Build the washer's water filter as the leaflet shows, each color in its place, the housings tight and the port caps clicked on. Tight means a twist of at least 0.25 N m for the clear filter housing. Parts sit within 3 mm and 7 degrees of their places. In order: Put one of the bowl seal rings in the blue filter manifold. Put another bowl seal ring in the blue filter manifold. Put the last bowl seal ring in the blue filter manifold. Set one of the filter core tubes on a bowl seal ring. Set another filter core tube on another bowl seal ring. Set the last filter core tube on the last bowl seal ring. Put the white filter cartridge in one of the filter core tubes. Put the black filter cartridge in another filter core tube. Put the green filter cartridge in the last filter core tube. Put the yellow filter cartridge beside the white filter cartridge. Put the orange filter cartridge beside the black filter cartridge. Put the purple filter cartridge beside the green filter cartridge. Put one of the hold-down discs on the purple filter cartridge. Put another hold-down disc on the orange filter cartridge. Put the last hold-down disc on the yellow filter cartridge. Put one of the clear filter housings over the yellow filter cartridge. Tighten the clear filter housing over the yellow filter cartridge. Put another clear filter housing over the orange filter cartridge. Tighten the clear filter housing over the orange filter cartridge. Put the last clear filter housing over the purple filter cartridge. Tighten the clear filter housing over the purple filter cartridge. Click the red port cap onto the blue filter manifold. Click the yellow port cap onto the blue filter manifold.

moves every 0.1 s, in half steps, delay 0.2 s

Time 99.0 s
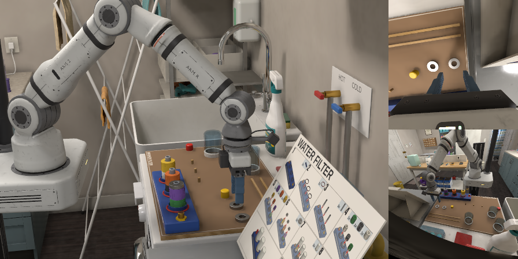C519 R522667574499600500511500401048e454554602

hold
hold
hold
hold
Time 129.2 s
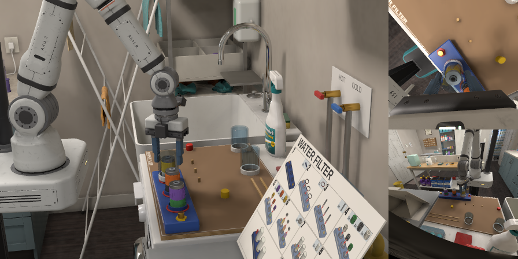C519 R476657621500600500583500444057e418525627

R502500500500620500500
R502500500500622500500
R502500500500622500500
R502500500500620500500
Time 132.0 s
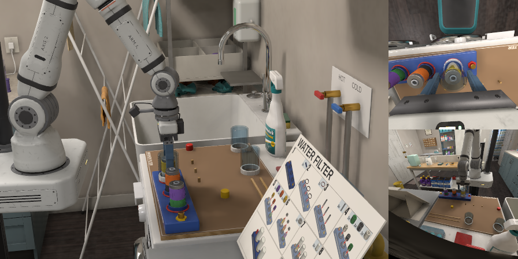C519 R477657621500600500486500599066e419525627

R500500500500390500500
R500500500500384500500
R498500500500384500500
R498500500500386500500
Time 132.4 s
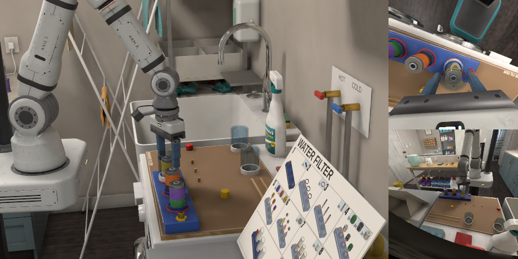C519 R476657621500600500428500569066e419525627

R500498500500386500500
R500498500500384500500
R500500500500384500500
R500500500500386500500
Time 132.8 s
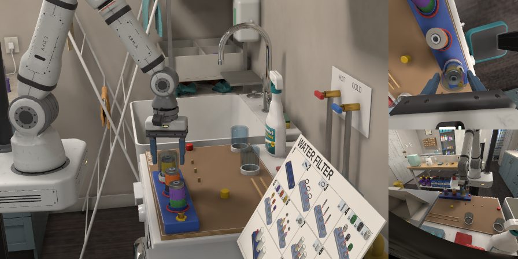C519 R476657621500600500400500490066e419525627

R500500500500386500500
R500500500500384500500
R500500500500384502500
R500500500500386502500
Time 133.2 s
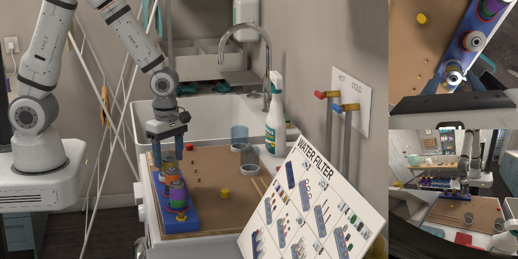C519 R476657621501600500443500418066e419525627

R500500500500386500500
R500498500500384498500
R500498500500384500500
R500500500500392500460
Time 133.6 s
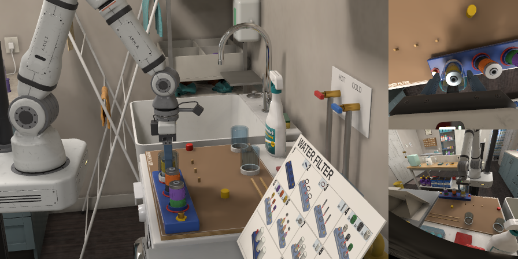C519 R476657621500600500526500403066e419525627

R500500500500434500460
R498500500500476500460
R500500500500496500460
R500500498500500500490
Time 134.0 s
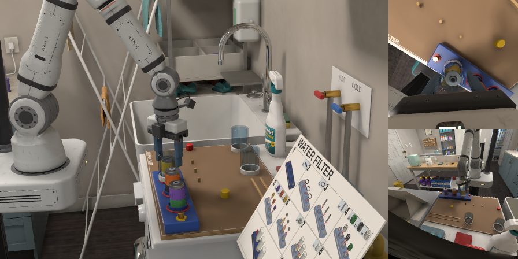C519 R476657621500600500577500437057e419525627

R500500498500502500490
R500500498500508500490
R500500498500546500500
R500500498500588500500
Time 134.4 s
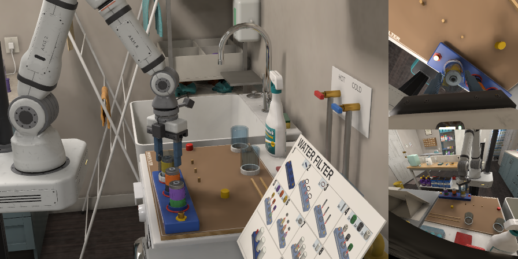C519 R476657621500600501577500436057e419525627

R500500498500606500500
R500500498500608500500
R500500498500610500500
R500500500500610500500
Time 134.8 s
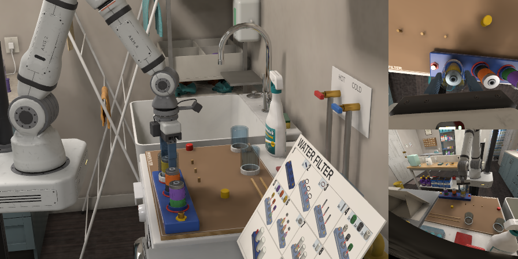C519 R476657621500600500515500401057e419525627

R500500500500608500500
R500500500500608500500
R500500500500608500500
R500500500500608500500
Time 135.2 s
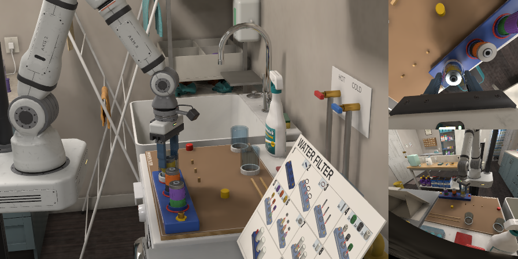C519 R476657621500600500438500421057e419525627

R500500502500608500500
R502500502500610500500
R502500502500610500500
R502500502500608500500
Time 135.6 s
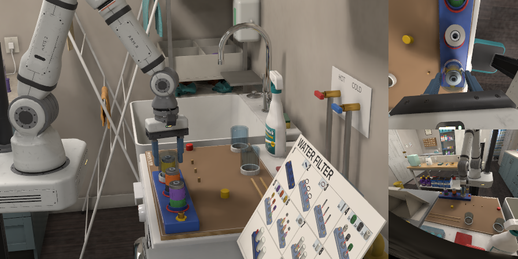C519 R476657621500600500400500492057e419525627

R502500502500608500500
R502500502500606500500
R502500502500592500500
R504500503500574500500
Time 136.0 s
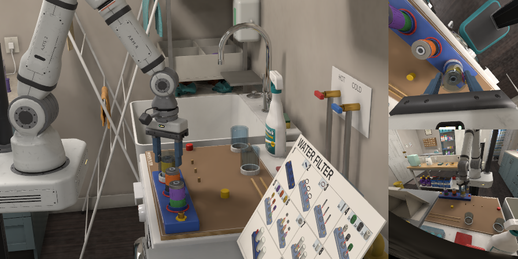C519 R476657621500600500425500566057e419525627

R504500501500556500500
R504498501500538500500
R504498501500520500500
hold
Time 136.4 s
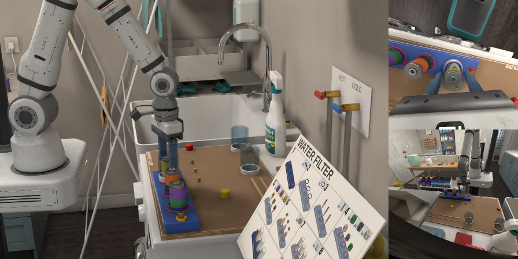C519 R476657621500600500460500592057e419525627

hold
R504498501500518500500
R504500501500530500500
R504500501500524500500
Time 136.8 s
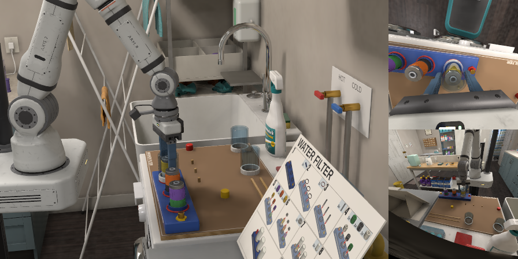C519 R476657621499600500467500594057e419525627

hold
hold
R500500500500500500500
hold
hold
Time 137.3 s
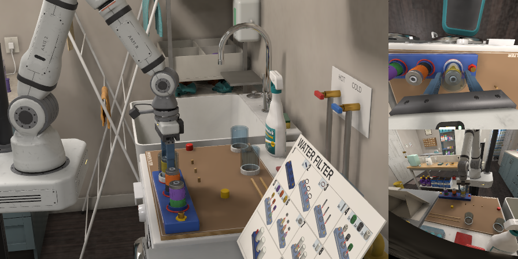C519 R476657621499600500475500597057e419525627

hold
R500500500500500500515
R500500500500500500510
hold
hold
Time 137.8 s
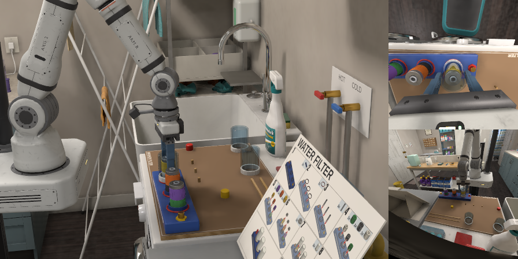C519 R476657621499600500474500597063e419525627

R500498500
R502486500500504500500
R502466500
R502440500
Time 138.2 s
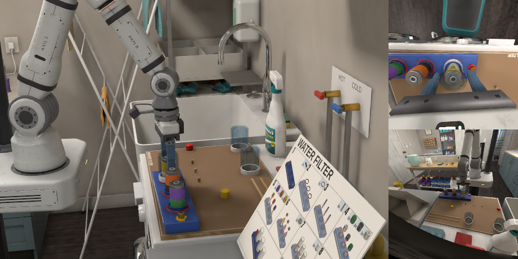C519 R476656621499600500476500597067e418525627

R503420505500494498505
R518430522500470500500
R534456546500440500500
R553480570500414500497
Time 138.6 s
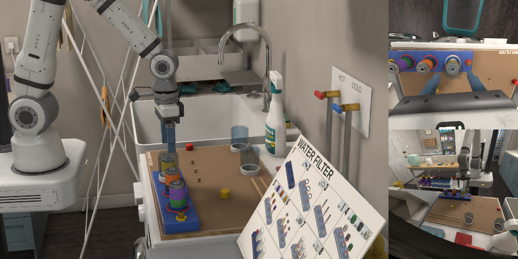C519 R478642623500600500467500594072e408522629

R564492586500400500500
R570498596500396500500
R574502599502396500500
R574502601502394500500
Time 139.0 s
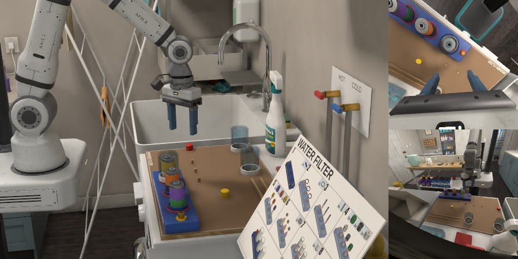C519 R491639641500600499414501551069e416524634

R574502601500394500500
R575502601500394500500
R575502601502394500500
R575512601502394500500
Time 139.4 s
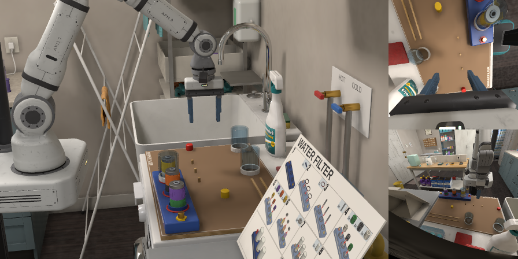C519 R506639663500600499404500474069e430531643

R573526603502394498500
R572548600502394498500
R569566594500396500500
R553562572500414500500
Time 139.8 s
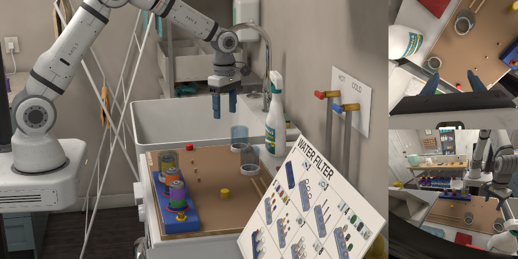C519 R522644684500600500452500412069e445543654

R535544548502438498500
R518520522502464498500
hold
hold
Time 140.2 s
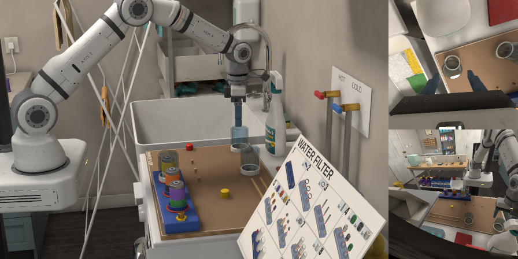C519 R530654695500600500499500400069e454555662

hold
hold
hold
R500520498
R500540498
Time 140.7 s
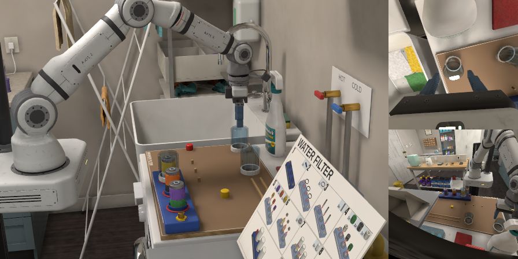C519 R530654695500600500500500400069e454555662

R502552498
R500548500
R498532500
R498516500500500500460
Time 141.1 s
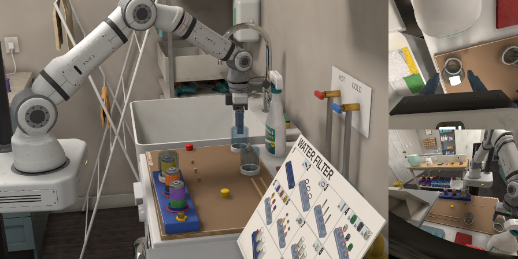C519 R531663695500600500500500400069e457559663

R500506500500500500460
R500502500500500500460
R500500500500500500460
R498498500500500500490
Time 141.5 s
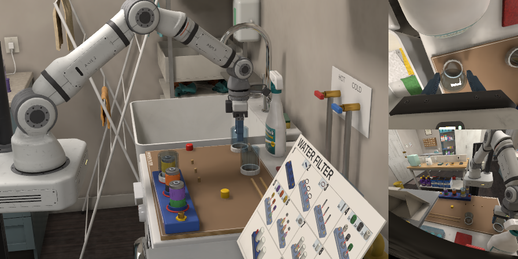C519 R530666695500600500500500400057e458560663

R498498500500500500490
R500496500500500500490
R500480498
R497458493500496500500
R487430475500480498500
